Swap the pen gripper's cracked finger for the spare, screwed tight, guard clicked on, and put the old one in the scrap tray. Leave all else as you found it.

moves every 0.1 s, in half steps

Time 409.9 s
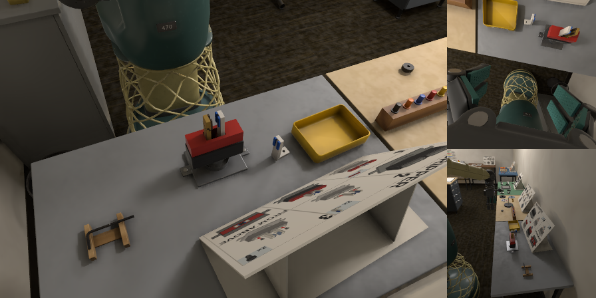C555 R513573400500600500405500470112e410487454

hold
R500502497500496500500
R498504493500492500496e488504471
R495510485500486500500e476510445
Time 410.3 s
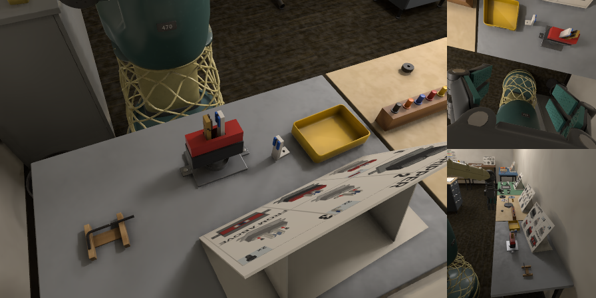C555 R513574399500600500406500466108e409487451

R491514477500480500497e467516427
R489518472500474500500e463524414
R488520468500468500496e461530404
R489522464500464500500e466532413
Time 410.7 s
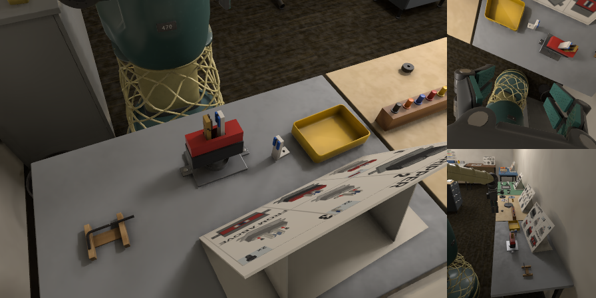C555 R510578392500600500415500447101e401492433

R487522463500464500497
R487522466500464500500
R489522467500464500497
R487524466500464500500
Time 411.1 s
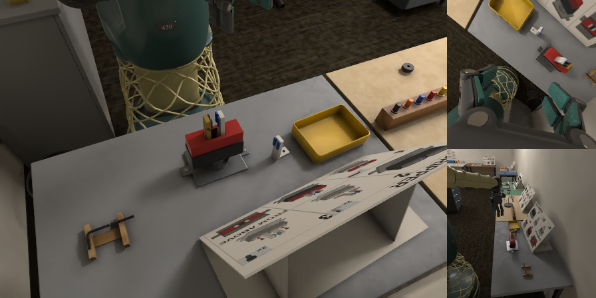C555 R508583384500600500433500426095e396498421

R489524464500464500500
R492516475500472500500
R496506489
hold
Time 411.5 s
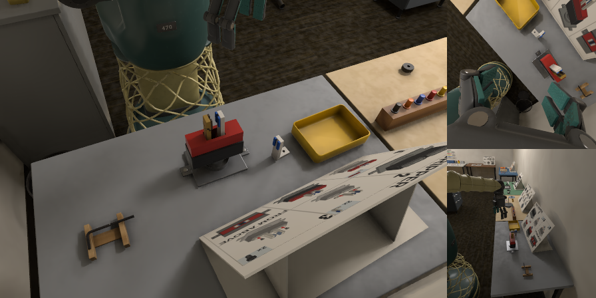C555 R506586380500600500446500416095e394501414

hold
R500502497500498500496
R495510485500484500500e491516474
R489518470500470500495
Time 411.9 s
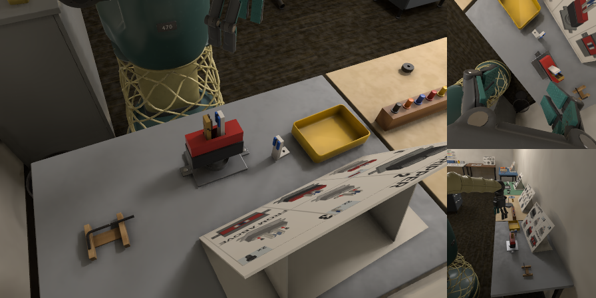C555 R505587378500600500453500412088e393503412

R487524463500466500500
R487524463500464500496
R490522465500464500500
R489522464500464500497
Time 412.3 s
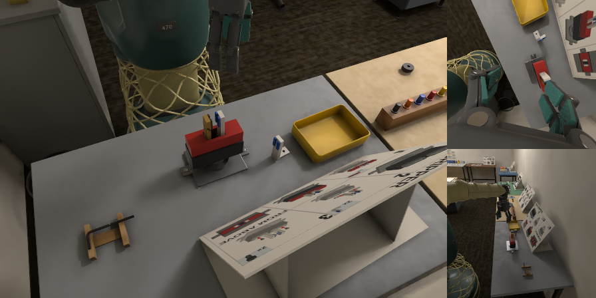C555 R503592370500600500478500402081e390509402

R486524464500464500500e481534458
R486522464498464499496e481534458
R489522464498464499500e484534463
R489524464500464500497e487532466
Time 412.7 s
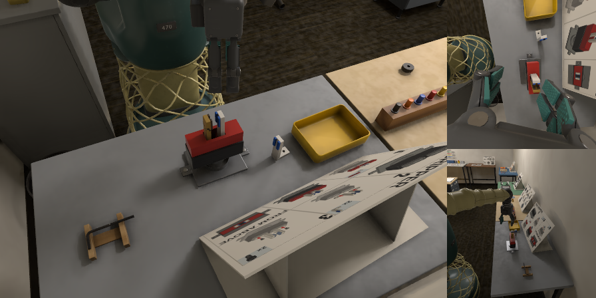C555 R500597362501600500505500400074e386516394

R487524466500464500500e487532466
R487522466500464500500e486532467
R489518470500468500500e489530472
R492516475499474502497e491524479
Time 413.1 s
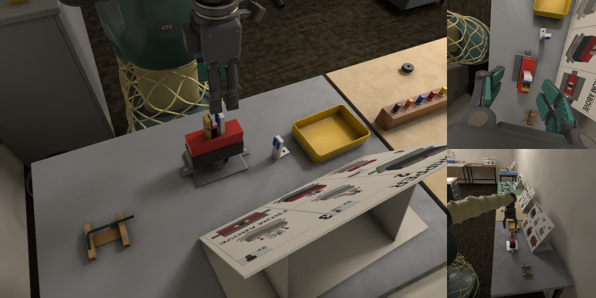C555 R497601355501600500528500404073e383523387

R494512482499482502500
R495508488500488500500
R497504495498492499500
hold
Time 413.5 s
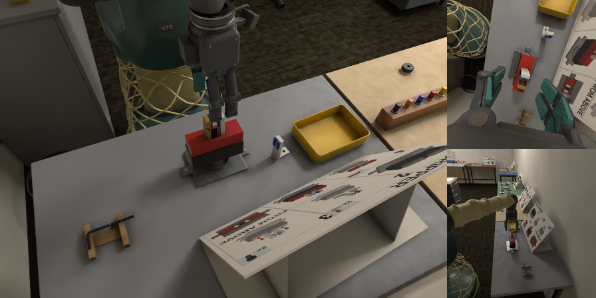C555 R496603352500600500539500408070e382526384

R502498501500500500500
hold
R501502498500500500497
R501508498
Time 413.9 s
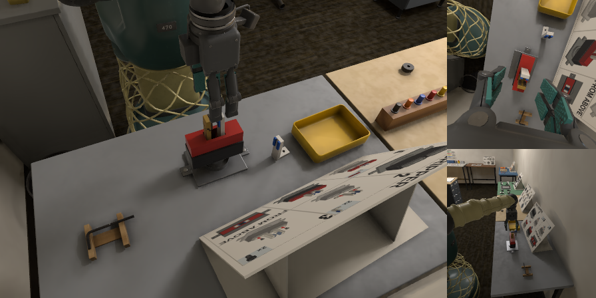C555 R496603352500600500538500408069e382526384

R500514497500500500496
R498522496
R497530495500500500497
R497538495500498500500
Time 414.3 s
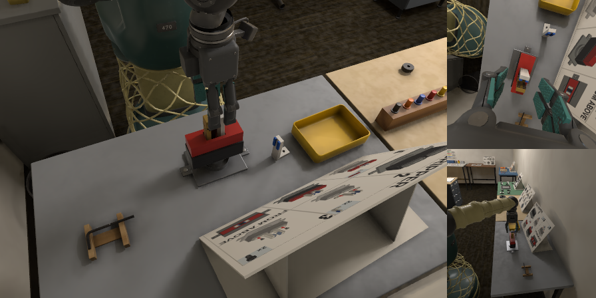C555 R496608351500600500539500408062e382527383

R500544494500498500497
R500546494e503518484
R500546497500500500497e501520483
R498546499
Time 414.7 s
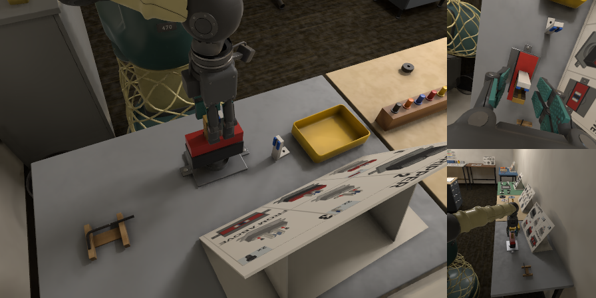C555 R496618350500600500539500408056e383531380

R500544500
R502540501
R500532500
R500524500
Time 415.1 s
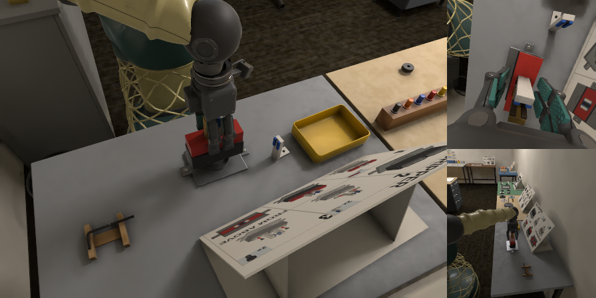C555 R495627350500600500539500408056e384533378

R500516500500500500497
hold
R500502500
hold
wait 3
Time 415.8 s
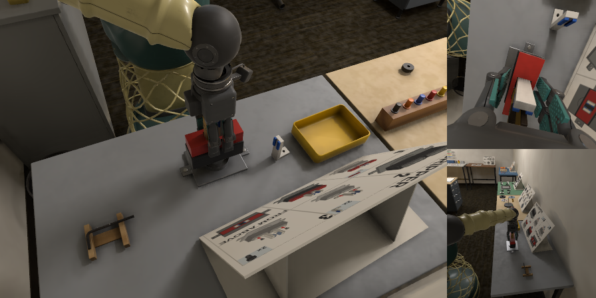C555 R495629350500600500539500408053e385534377

R499500502500500500460
R502500501500500500460
R502498501500500500460
R500498500500500500461
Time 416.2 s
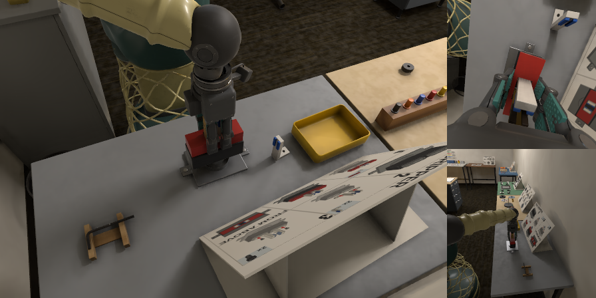C555 R495629350500600500539500408037e385534377

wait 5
R500494500
R502492501
R502488501e496500499
R502488501e496502499
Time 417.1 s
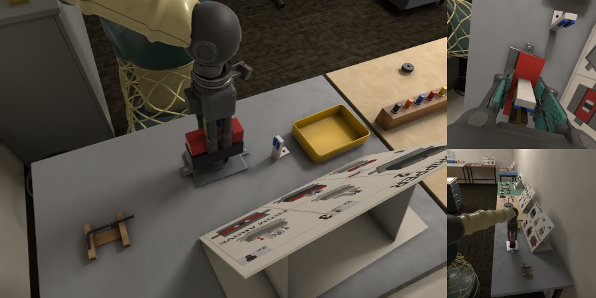C555 R495628350500600500539500408037e384534377

R500490500
R500488500
R500484500
R502482501
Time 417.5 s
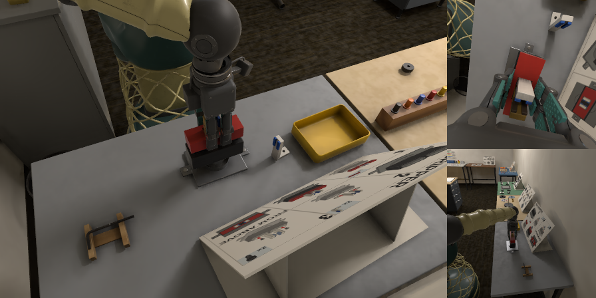C555 R495625350500600500539500408037e384533378

R502480501
R500482500
R500488500
hold
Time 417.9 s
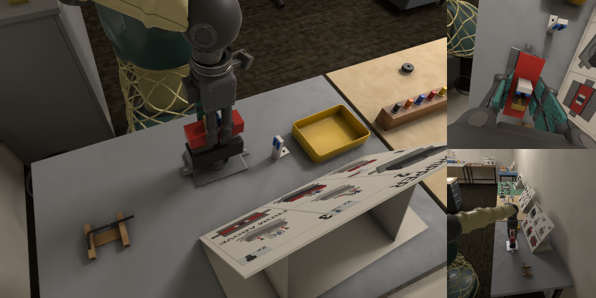C555 R495621350500600500539500408037e383532379

hold
hold
R500492500
R500486500
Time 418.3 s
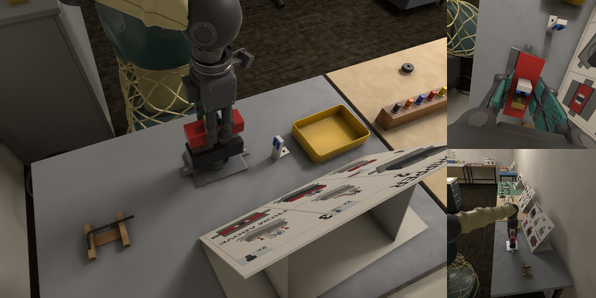C555 R495620350500600500539500408037e383532379

R502478501
R502472501
R500464500e495492506
R499458502e492492506
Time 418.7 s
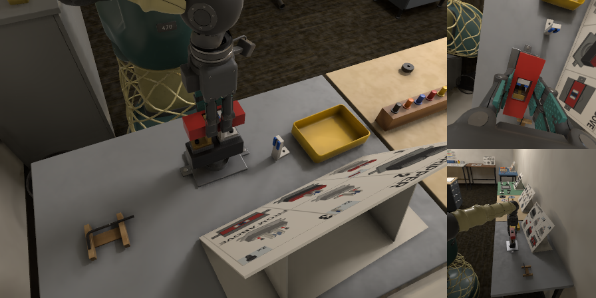C555 R495614350500600500539500408037e383530381

R500456500
R500456500
R497462503
R492468503
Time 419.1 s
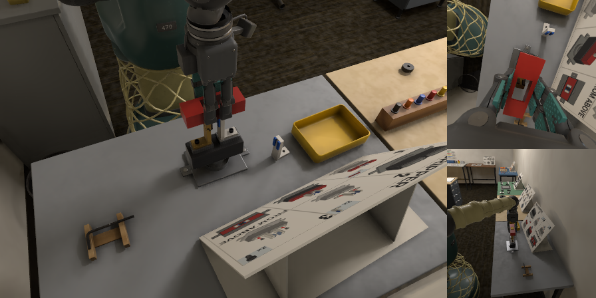C555 R495605350500600500539500408037e381527383

R482476503
R472484502
R459496505e456504505
R447504507e446506504
